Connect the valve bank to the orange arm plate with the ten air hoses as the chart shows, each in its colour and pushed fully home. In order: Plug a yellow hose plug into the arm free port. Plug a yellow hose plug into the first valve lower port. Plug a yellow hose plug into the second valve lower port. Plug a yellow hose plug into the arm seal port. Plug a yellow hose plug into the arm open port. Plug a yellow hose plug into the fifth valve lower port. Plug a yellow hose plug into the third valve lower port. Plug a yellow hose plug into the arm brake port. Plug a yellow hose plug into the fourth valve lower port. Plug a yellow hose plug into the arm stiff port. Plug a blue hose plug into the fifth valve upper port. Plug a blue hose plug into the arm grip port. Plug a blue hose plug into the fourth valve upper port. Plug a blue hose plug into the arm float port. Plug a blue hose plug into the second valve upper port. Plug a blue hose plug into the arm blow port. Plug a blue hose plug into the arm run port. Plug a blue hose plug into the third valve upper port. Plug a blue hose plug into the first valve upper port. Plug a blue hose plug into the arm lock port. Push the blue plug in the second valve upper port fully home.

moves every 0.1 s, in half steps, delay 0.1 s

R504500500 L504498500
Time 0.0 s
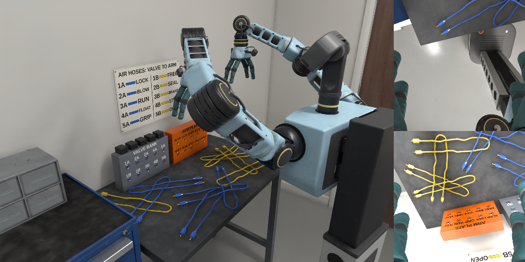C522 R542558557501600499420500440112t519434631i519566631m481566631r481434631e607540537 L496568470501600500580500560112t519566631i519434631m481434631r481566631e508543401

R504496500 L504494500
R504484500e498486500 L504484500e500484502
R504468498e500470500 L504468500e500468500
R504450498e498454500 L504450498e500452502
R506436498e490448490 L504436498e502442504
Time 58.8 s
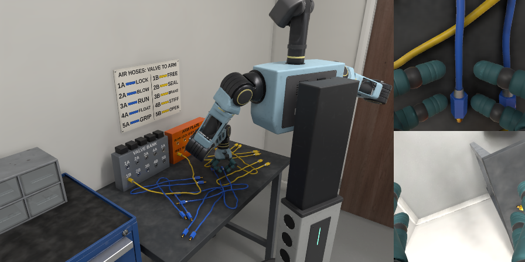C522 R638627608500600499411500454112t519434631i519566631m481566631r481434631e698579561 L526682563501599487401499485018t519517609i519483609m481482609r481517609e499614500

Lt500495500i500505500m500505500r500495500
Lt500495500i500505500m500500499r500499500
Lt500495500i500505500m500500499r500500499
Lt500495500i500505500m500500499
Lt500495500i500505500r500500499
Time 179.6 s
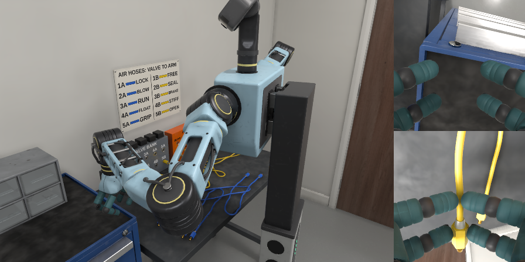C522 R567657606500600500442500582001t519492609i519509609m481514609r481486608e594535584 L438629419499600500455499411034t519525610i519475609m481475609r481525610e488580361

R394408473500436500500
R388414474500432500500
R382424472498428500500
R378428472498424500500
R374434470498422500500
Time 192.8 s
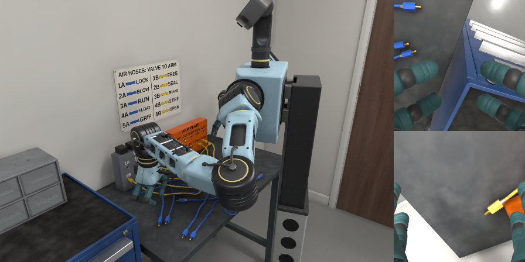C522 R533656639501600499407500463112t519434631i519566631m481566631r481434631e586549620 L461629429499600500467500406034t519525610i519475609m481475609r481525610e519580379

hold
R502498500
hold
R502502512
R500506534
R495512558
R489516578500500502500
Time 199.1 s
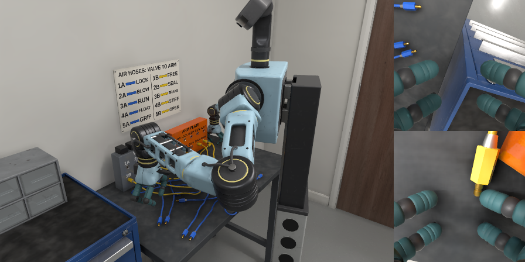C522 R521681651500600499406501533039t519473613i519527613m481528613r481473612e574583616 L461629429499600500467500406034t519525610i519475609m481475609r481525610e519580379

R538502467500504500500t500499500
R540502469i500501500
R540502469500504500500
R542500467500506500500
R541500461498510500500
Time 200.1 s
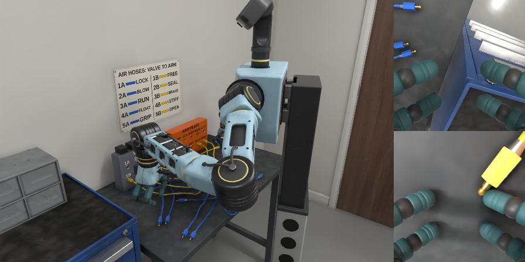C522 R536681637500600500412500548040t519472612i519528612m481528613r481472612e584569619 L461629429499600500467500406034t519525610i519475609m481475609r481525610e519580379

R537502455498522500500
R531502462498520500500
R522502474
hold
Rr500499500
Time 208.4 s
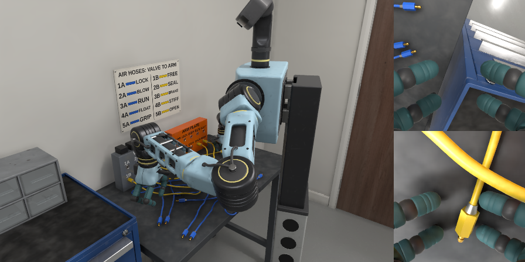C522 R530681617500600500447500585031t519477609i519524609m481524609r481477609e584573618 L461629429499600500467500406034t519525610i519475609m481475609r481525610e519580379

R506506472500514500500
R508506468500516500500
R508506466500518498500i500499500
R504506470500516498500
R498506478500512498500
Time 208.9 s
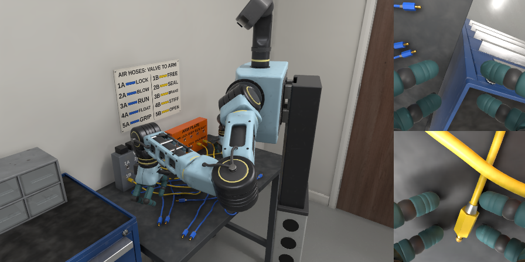C522 R531682612500600500456500590032t519476609i519524609m481524609r481477609e584573618 L461629429499600500467500406034t519525610i519475609m481475609r481525610e519580379

R490506488
R482506496500504500500
R476508500500504500500i500500501
R474508504
R478508506t500499502
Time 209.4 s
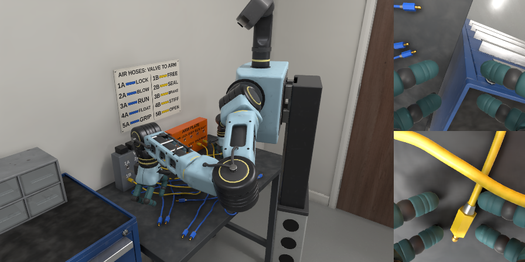C522 R527682610500600500460500592031t518475609i519522609m481523609r481477609e584576617 L462629429499600500467500406034t519525610i519475609m481475609r481525610e519580379

R484508506
Ri500502501
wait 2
Ri500503501
R496508504500504500500t500500502
R496508502500516500500i500503501m500502500
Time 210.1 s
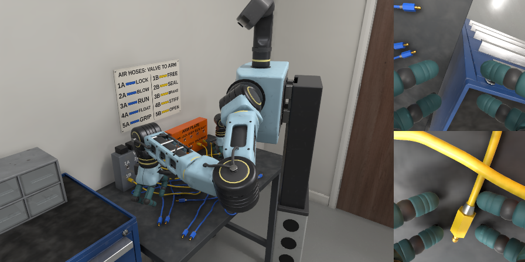C522 R526682611499600500460500592031t518476609i519522609m481523609r481477609e583577617 L462629429499600500467500406034t519525610i519475609m481475609r481525610e519580379

R494508500500532500500m500502501
R494510500500542498500i500503502
R494510502500548498500
R494510504500546498500t501499503
R492510508500542500500
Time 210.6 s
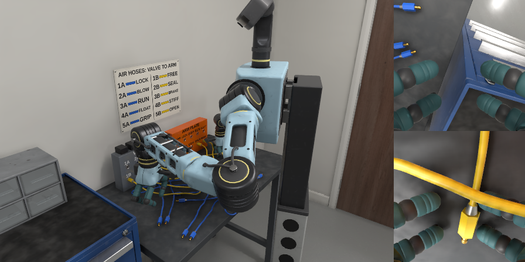C522 R525682610499600500481500598030t518477609i519523609m481524609r481477609e583578616 L462629429499600500467500406034t519525610i519475609m481475609r481525610e519580379

R480510508500528500500t500498503i500504502m500500501
R470510508500516498500i500503501
R470510506
Rt499497502
hold
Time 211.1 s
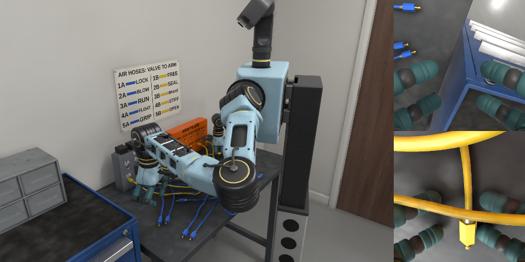C522 R522681611499600499497501600031t519477609i519525609m481524609r481477609e582581616 L462629429499600500467500406034t519525610i519475609m481475609r481525610e519580379

Rm500499500
hold
Rt500497502i500501500
hold
hold
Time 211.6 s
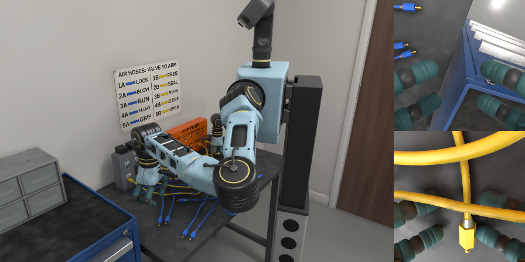C522 R521682611499600500497500600032t519477609i519525609m481523609r481477609e582582615 L462629429499600500467500406034t519525610i519475609m481475609r481525610e519580379

Rt500497502
R496510504t500504501i500496500m500495500r500505500
R496512506t500505500i500495500
R496514510i500495500m500495500
R498514512t500505500i500495500m500495500r500504500
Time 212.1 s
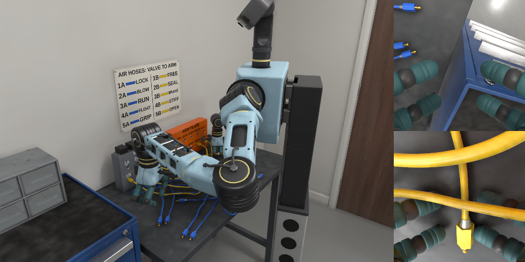C522 R521682611499600500497500600024t519481609i519521609m481520608r481481608e582582615 L462629428499600500467500406034t519525610i519475609m481475609r481525610e519580379

Rt500504501i500496501m500496501r500504501
Rt500504501i500496501m500496501r500504501
R498512508t500504501i500496501m500496501r500504501
Rt500504501i500496501m500501501r500499501
Rt500504501i500496501
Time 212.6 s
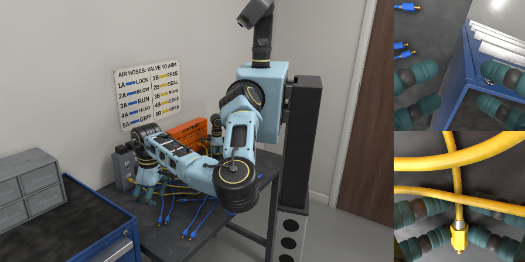C522 R521682612499600500497500600009t519488608i519513608m481515608r481485608e582582615 L462629428499600500467500406034t519525610i519475609m481475609r481525610e519580379

Rt500504501i500496501
Rt500504502i500496502
hold
R502510504t500499501i500500501m500500501
R506506504t500504497i500493495m500492496r500508496
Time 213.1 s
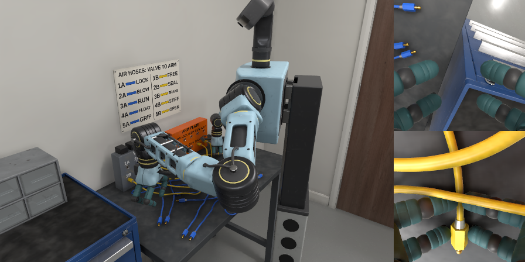C522 R521682612499600500497500600002t519492609i519510609m481516608r481484608e582582615 L462629428499600500467500406034t519525610i519475609m481475609r481525610e519580379

R516496506t500508493i500486489m500485490r500514490
R528486510498496498500t500511491i500483486m500483487r500517487
R540472513498490498500r500515488
R548458517500484498500
R550450519500478498500r500514490
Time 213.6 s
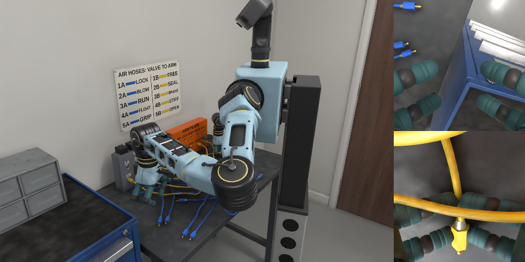C522 R525680614499600499494501600000t519492608i519508607m481513607r481488606e584575618 L461629429499600500467499406034t519525610i519475609m481475609r481525610e519580379

R544448519500472500500
R534452516500472500500
R520468512500480500500
R510482506
hold
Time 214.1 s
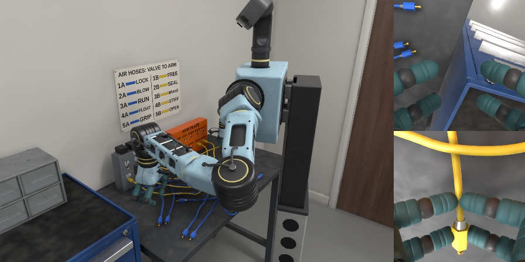C522 R532671617500600500478500598000t519491608i519508608m481513607r481488606e584560620 L461629429499600500467500406034t519525610i519475609m481475609r481525610e519580379

hold
hold
hold
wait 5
R504492498498490500500
R508486494498478500500
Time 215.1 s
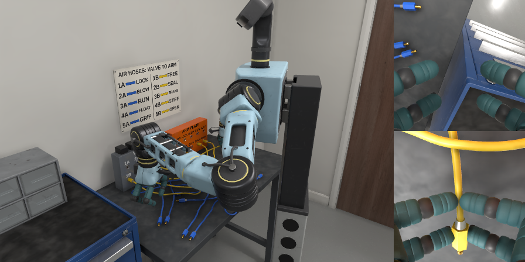C522 R532670617500600500477500597000t519491608i519508608m481513607r481488606e584560620 L461629429499600500467500406034t519525610i519475609m481475609r481525610e519580379

R514472492500460500500
R518462488500444500500
R522450488500430500500
R524446486500422500500
R522444484498418500500t500511491e492426492
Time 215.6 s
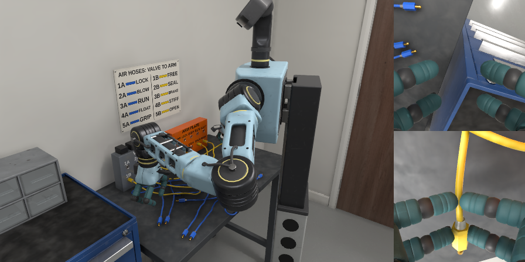C522 R535664616500600500447500585000t519491608i519508608m481513607r481488606e582549620 L461629429499600500467499406034t519525610i519475609m481475609r481525610e519580379

R516448482498418500500e494434490
R506452480498418500500
R496458478498418500500
R484462474500418500500
R476464472500418500500
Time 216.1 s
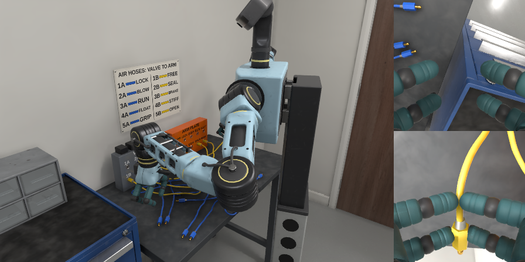C522 R536654612500600499410500543000t519492608i519508608m481513607r481488606e581538619 L461629429499600500467499406034t519525610i519475609m481475609r481525610e518580379

R472466468500418500500
R468468468500418500500
R462474469500416500500
R452482469498416500500
R440492469498416500500
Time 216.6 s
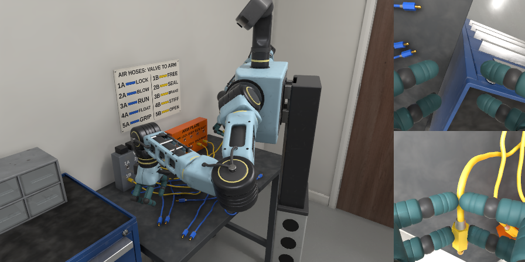C522 R529648606501600500401501487000t519492608i519508608m481513607r481488606e580538619 L461629429499600500467500406034t519525610i519475609m481475609r481525610e519580379

R430502469498416500500t500511491
R424512473500420500500m500484487
R420524481500426500500
R416542493500438500500
R412562499500450500500m500483486r500512492
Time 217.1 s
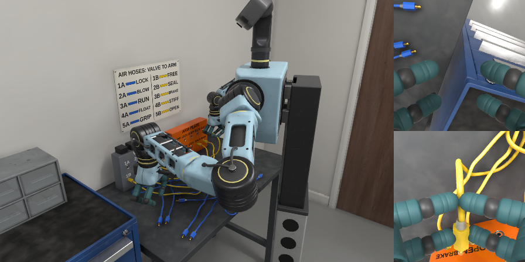C522 R515650601502600499423501436000t519492608i519508608m481514608r481490604e584573618 L461629429499600500467500406034t519525610i519475609m481475609r481525610e519580379

R416580505500462498500r500512493
R428588509500474500500
R446586513
R464576514502494502500
R480556512
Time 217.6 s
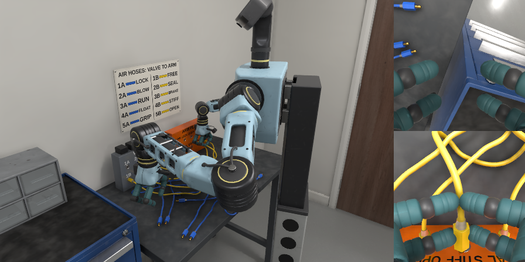C522 R500666603503600498439500421000t519492608i519508608m481514609r481490604e573595610 L461629429499600500467500406034t519525610i519475609m481475609r481525610e519580379

R490536510
hold
R498508504
hold
hold
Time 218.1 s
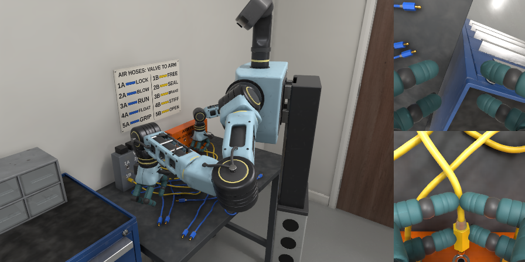C522 R498671604503600499439501421000t519492608i519508608m481514609r481490604e571598608 L461629429499600500467500406034t519525610i519475609m481475609r481525610e519580379

hold
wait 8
R496500502500502502500
R488502506500504502500
R484502510
R484500512502502502500
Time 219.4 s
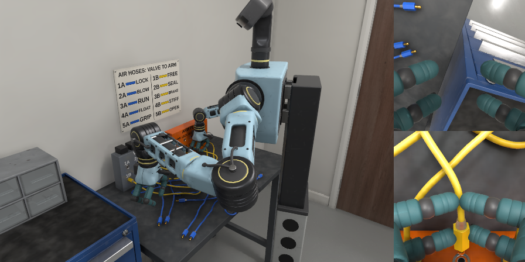C522 R497671605502600499438500422000t519492608i519508608m481514609r481490604e570598608 L461629429499600500467500406034t519525610i519475609m481475609r481525610e519580379

R484498514
R484500514
R482500516
R480500516
R480498518
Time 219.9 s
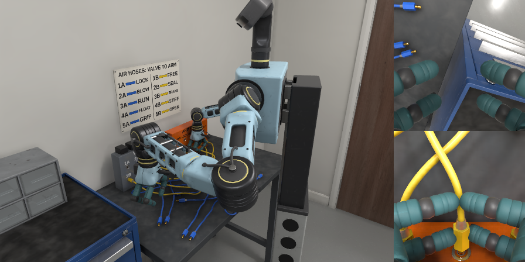C522 R494672608501600499438500422000t519492608i519508608m481514609r481490604e567599607 L461629429499600500467500406034t519525610i519475609m481475609r481525610e519580379

R480498516
R482498514
R488500510
R496500504r500512492
R502500500
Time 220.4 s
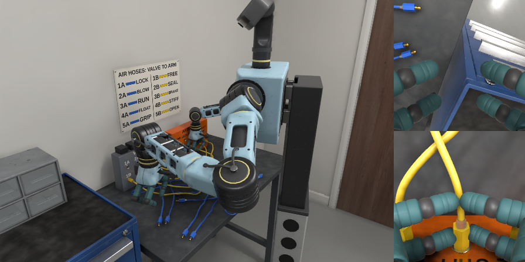C522 R492671609501600500438501422000t519492608i519508608m481514609r481490605e566599607 L462628429499600500467500406034t519525610i519475609m481475609r481525610e519580379

R502500498
hold
hold
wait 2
R500498498498500500500t500505495i500491492m500489490r500506496
Rt500492500i500505499m500501497r500495502
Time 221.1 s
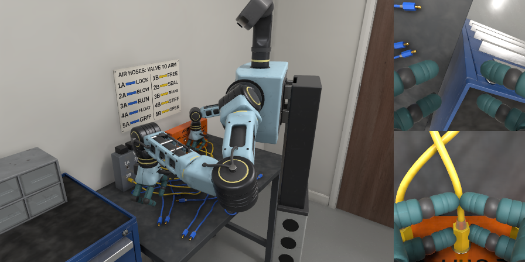C522 R492672609501600500438500422000t519492608i519508608m481514609r481490604e566599607 L461629429499600500467500406034t519525610i519475609m481475609r481525610e519580379

Rt500485502i500516502m500510500r500487505
R504486498t500483502i500518502m500512500r500485505
R510472494t500488502m500511501r500487504
R520444484500502500500t500495501i500506501m500505501r500494502
R530426472500506500500t500499500i500502500r500499500
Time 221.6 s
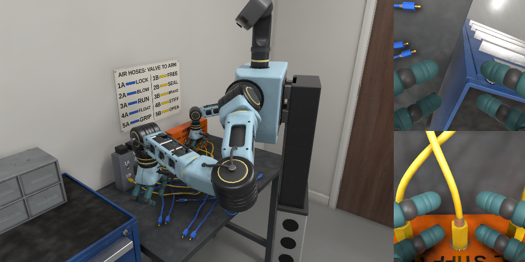C522 R492669608501600499438500422033t519475609i519524609m481525609r481475610e568598608 L461629429499600500467500406034t519525610i519475609m481475609r481525610e519580379

R527428454500522500500
R521444440500540500500
R509466428498560498500
R495482424498576498500
R487494420498584500500
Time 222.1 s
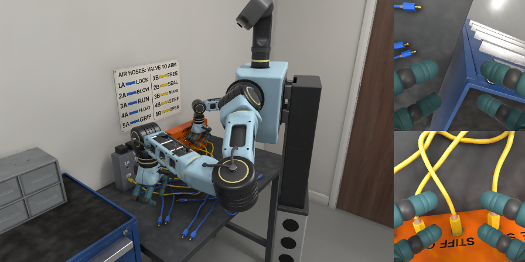C522 R496658598500600499421500438034t519475609i519525609m481525610r481475609e571597609 L461629429499600500467500406034t519525610i519475609m481475609r481525610e519580379

R485500418500588500500
R485502416500590500500
R485500416500592500500
R485500418500592500500
R483498418500590502500
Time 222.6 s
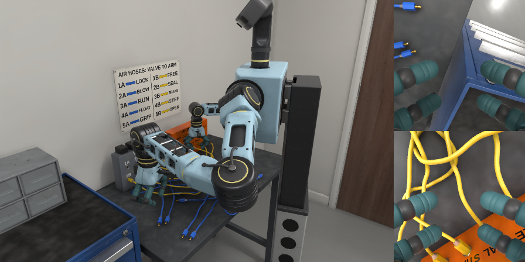C522 R493658582500600499400500495034t519475609i519525609m481525610r481475609e567608599 L461629429499600500467500406034t519525610i519475609m481475609r481525610e519580379

R485498418500590502500
R485496418500590502500
R487498418500590500500
R487498418500590500500
R487500416500590500500
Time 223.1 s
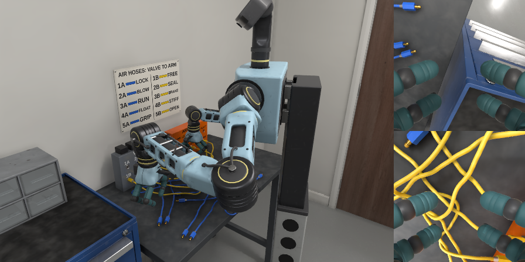C522 R489657566499600499416500554034t519475609i519525609m481525610r481475609e562617585 L461629429499600500467500406034t519525610i519475609m481475609r481525610e519580379

R487498416500590500500
R487498418500590502500
R487496424500586502500
R489496438500570502500
R493498454500552500500
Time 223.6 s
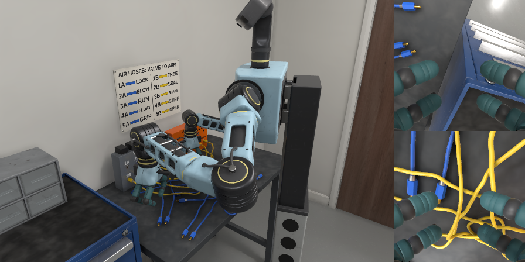C522 R486657550499600500463500593034t519475609i519525609m481525610r481475609e558623567 L461629429499600500467500406034t519525610i519475609m481475609r481525610e519580379

R498498474500530500500
hold
hold
R502500500
hold
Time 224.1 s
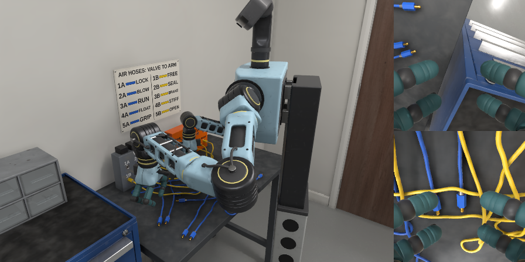C522 R485657545499600500480500598034t519475609i519525609m481525610r481475609e557623563 L461629429499600500467500406034t519525610i519475609m481475609r481525610e519580379

hold
hold
hold
R502500504
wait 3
R528518508t500504500i500496500m500496500r500504500
R554538513t500504499i500495498m500495498r500505498
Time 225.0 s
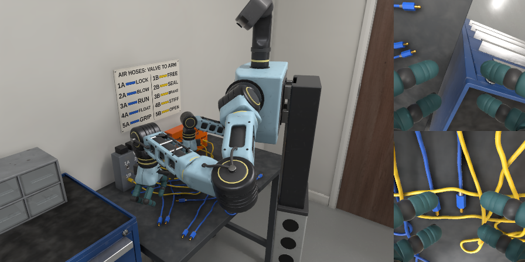C522 R487658546499600500480500598031t519477609i519524609m481524610r481477609e558623564 L461629429499600500467500406034t519525610i519475609m481475609r481525610e519580379

R578560521500498500500t500504500i500496500m500496500r500504500
R586572523500496500500t500505497i500493496m500493496r500507496
R570584519t500501500i500499500m500499500r500501500
R544590511i500501501r500499501
R518580506
